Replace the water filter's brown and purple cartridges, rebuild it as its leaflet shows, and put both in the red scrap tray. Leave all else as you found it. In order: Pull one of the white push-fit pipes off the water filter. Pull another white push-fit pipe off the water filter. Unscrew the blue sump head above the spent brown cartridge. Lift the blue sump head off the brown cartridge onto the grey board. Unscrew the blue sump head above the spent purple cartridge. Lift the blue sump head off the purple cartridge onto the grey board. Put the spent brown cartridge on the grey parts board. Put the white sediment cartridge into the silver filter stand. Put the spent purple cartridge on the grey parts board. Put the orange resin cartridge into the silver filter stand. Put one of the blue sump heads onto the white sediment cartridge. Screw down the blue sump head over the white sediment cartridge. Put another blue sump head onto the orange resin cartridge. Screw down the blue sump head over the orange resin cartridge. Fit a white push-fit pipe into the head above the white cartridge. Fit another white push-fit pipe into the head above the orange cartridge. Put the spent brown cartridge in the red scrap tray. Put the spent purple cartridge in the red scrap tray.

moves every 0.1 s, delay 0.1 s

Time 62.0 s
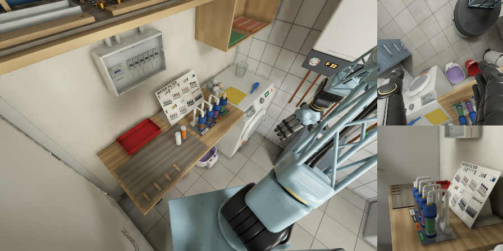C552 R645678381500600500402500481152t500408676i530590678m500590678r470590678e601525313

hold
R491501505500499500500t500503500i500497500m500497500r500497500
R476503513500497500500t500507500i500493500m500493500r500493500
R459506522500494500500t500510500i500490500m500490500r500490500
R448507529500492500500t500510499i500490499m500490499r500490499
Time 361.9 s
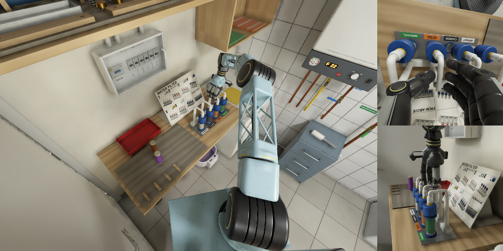C552 R550709487485598485434479428026t500474675i530524678m500523678r470523678e567600389

Rt500488500i500512500m500512500r500512500
Rt500489500i500511500m500512500r500512500
Ri500508500
hold
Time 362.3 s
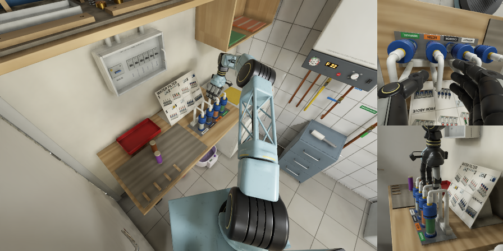C552 R550709487485598485434479428052t500461675i530537678m500537678r470537678e566600389

hold
hold
R499494499
R499483499
R494473495501501500500
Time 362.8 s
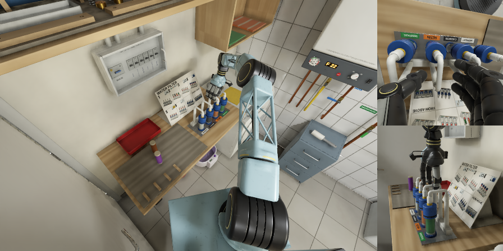C552 R549707487485598485434479428055t500459675i530538678m500538678r470538678e567598389

R484469486502501501500
R471475474503501502500
R462486466503501502500
R456496461503502502500e493453481
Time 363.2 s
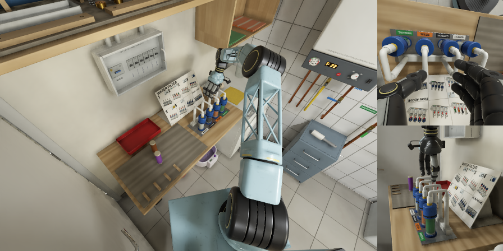C552 R539697478483598489433481428056t500459675i530538678m500538678r470538678e567580383

R451500459504502503500
R450499457504501503500
R451498456504501503500
R450499457504502503500
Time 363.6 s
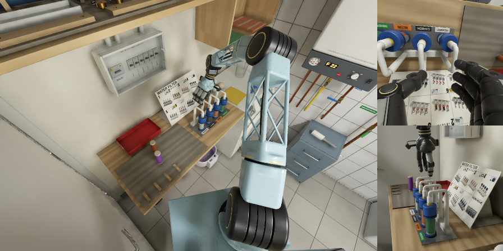C552 R522697464481598495432483428056t500459675i530538678m500538678r470538678e564566377

R449500457504502503500
R449502457504502503500
R451504457504502503500
R451508458504501503500
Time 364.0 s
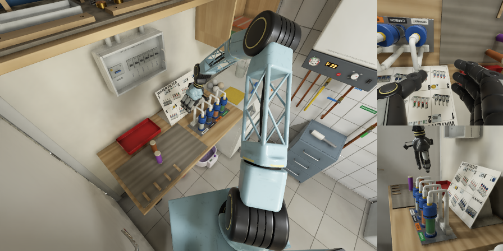C552 R499698445477597503430485430056t500459675i530538678m500538678r470538678e555552369

R452512458505501502500
R451515458505502502500
R451515458504502502500
R452516458504502503500
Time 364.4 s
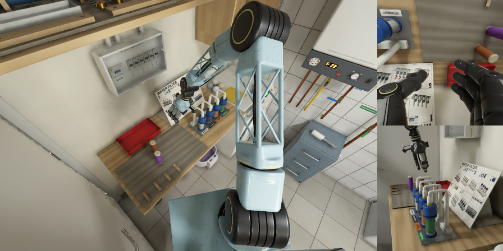C552 R479704428474596510429488431056t500459675i530538678m500538678r470538678e542547365

R453516459504502502500
R454514460504502502500
R457513463504501502500
R461513465504501502500
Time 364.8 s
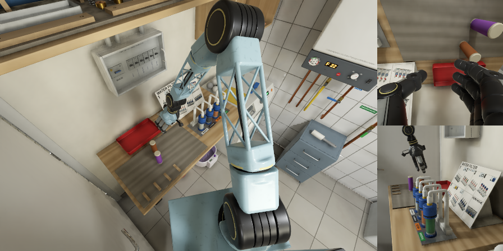C552 R460710412472595516428490432056t500459675i530538678m500538678r470538678e523545361

R463513467504502502500
R462512468504502501500
R466511471504501501500
R473509477503501501500
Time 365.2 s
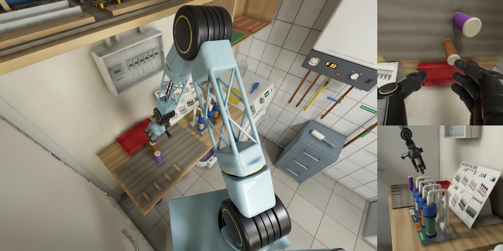C552 R445715400470593522426492433056t500459675i530538678m500538678r470538678e503545354

R484506485e477502490
R493502493e490501496
R498500498e498500499
hold
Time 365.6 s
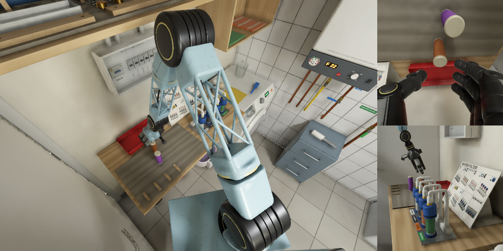C552 R441717396470592523426492434056t500459675i530538678m500538678r470538678e496546352

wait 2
R500510500
R501520500
R501526500
R500523500
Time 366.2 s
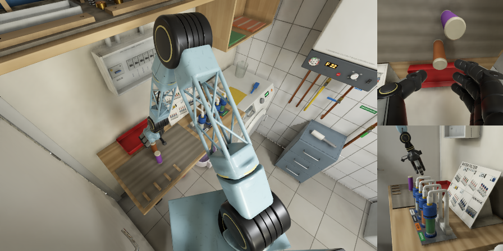C552 R440722395470592523426492433056t500459675i530538678m500538678r470538678e494551355

R501518500
R501513499e497511507
R500507501e499506505
Re500502502
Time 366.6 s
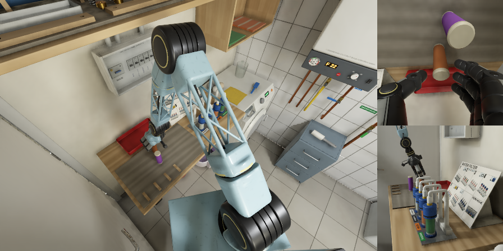C552 R441728396470592523426492433056t500459675i530538678m500538678r470538678e492555358

hold
hold
hold
R501500500
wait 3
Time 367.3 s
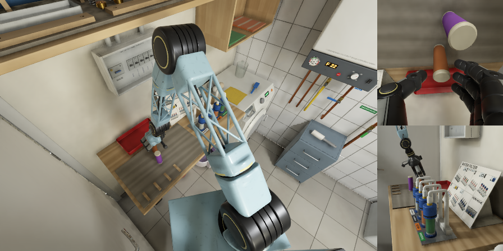C552 R441729396469592523426492433056t500459675i530538678m500538678r470538678e492555358

Rt500503500i500496500m500497500r500496500
Rt500506500i500493500m500493500r500493500
Rt500510500i500490500m500490500r500490500
Rt500511500i500489500m500489500r500489500
Rt500510500i500495500m500495500r500495500
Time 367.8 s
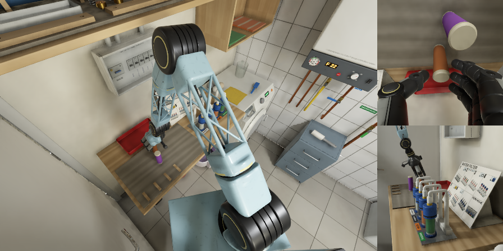C552 R441729396469592523426492433038t500468675i530529678m500529678r470529678e492555358

Rt500504500i500495500m500495500r500495500
Rt500501500i500499500m500498500r500499500
Rt500504498i500498499m500495498r500498499
R501500500t500508497i500497498m500493497r500497498
Ri500497499m500493498r500497499
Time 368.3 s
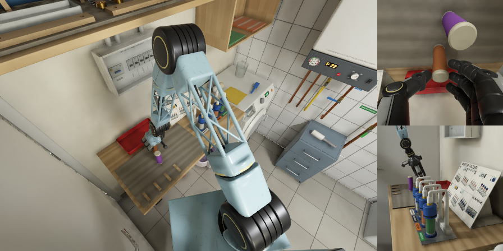C552 R441729396469592523426492433035t500470676i530525678m500529678r470525678e492555358

R501499499t500509497i500496499m500491498r500497499
R501497499t500508498
R501495499r500498500
R501494500
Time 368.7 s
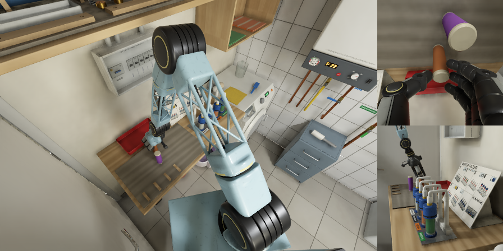C552 R441728395469592523426492433034t500472675i530520676m500530678r470521676e493555358

R501491500m500489497
R500485500r500499500
R500484500
R500490500
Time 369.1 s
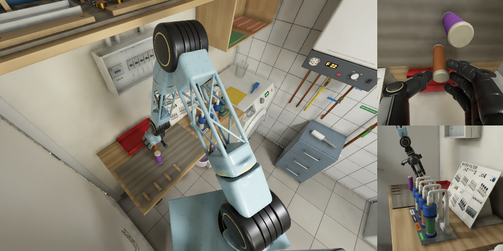C552 R441724395469592523426492433034t500473675i530520676m500530678r470520677e495551355

hold
hold
hold
R495489505
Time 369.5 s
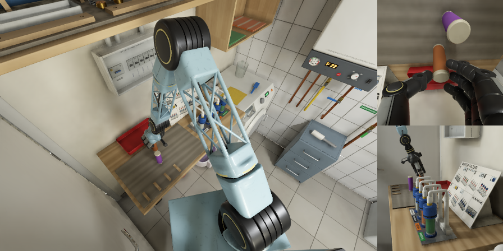C552 R441723395470592523426492433034t500473675i530520676m500530678r470520676e495550355

R487481513
R476481525
R469489532
R464495538
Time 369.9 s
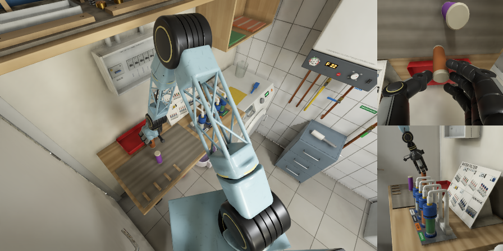C552 R434717402469592523426492433034t500472675i530520676m500530678r470520676e493550354

R463497539501500501500
R465497537
R468498533
R475498526
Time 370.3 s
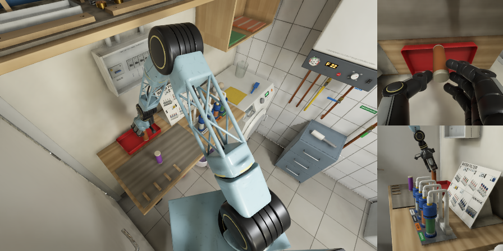C552 R422716416469592523426492433034t500472675i530520676m500530678r470520676e490555356

R482499518
R492499510
hold
hold
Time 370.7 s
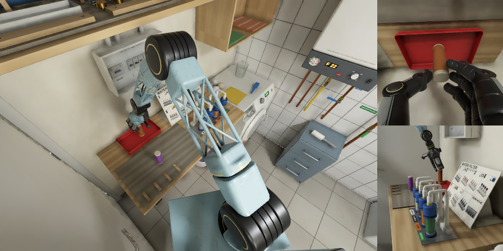C552 R414715424469592523426492433034t500472675i530520676m500530678r470520676e487561359

hold
R500499499
hold
R500501500
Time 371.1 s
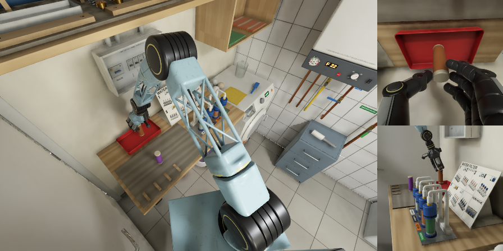C552 R414715424469592524426492433034t500472675i530520676m500530678r470520676e487560359

R500513500
R500525500501500501500
R500531500
R500527500
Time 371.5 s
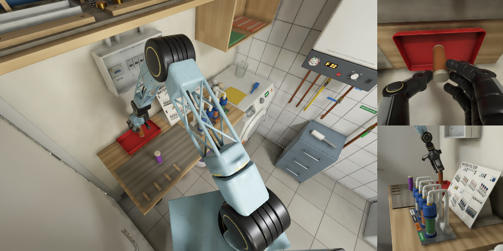C552 R413720424468592524426492433034t500472675i530520676m500530678r470520676e485564360

R501520499
R501514499
R500507500
hold
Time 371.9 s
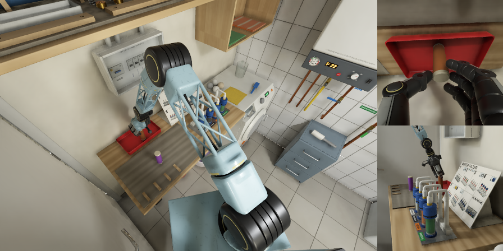C552 R414730424468592524426492433034t500472675i530520676m500530678r470520676e483570363

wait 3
Rt500503499m500494499
Rt500499500m500499500
Ri500501500m500501500r500501500
hold
Rt500499500i500502500m500501500r500502500
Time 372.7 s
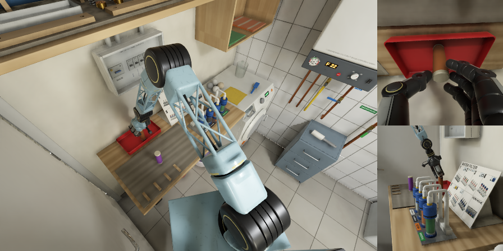C552 R414730424468592524426492433037t500471675i530521676m500531679r470520677e483571363

Ri500502500m500501500r500502500
Rt500495500i500506500m500505499r500506500
Rt500491500i500513501m500508499r500513501
Rt500489501i500514502m500508500r500515502
Rt500493501i500511501m500504500r500511501
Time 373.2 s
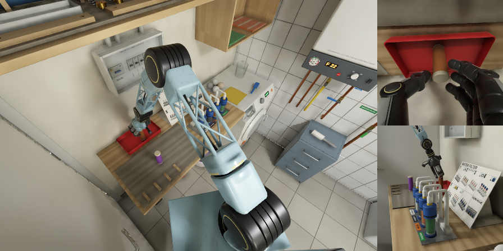C552 R414730424468592524426492433049t500465675i530530677m500537678r470530677e483571363

Rm500501500
Ri500503500m500499500r500503500
R500494500t500499500
R501484500
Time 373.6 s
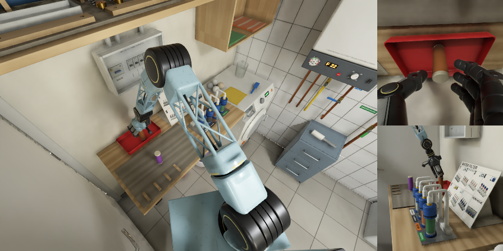C552 R414730424468592524426492433055t500460676i530538678m500539678r470538678e483570363

R505475494
R512471484500499500500
R522477471500498500500
R531486460500497499500
